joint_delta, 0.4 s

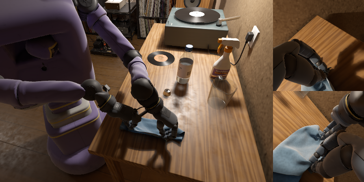R joints 84 -17 -97 55 -136 44 -137, 553 222 53, 17 5 -98, 67 73 15, 0, tips 15 33 106, 26 42 107, 7 42 107. L joints 50 25 -30 83 7 -89 64, 648 316 40, 4 -6 -100, -74 -68 1, 0, tips 17 -34 106, 26 -46 106, 7 -46 106. Torso joints 257. Camera 883 89 566, -65 33 -69, 48 87 -4

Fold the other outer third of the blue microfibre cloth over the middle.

R494512497525459487534501t505530485i500480486m500488493 L501503511507501494508500t504470484i500520489m500511495
